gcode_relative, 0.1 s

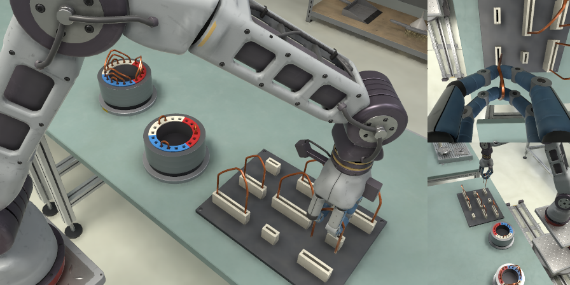R 669 -418 1032, 0 1 -100, 100 0 0, 0, tips 18 -5 145, 18 6 144, -18 4 144, -18 -4 144. Base. Camera 217 -539 1636, 54 46 -71, 66 -75 1

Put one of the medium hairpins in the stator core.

G91 G1 X-0.2 Y0.1 Z9.4
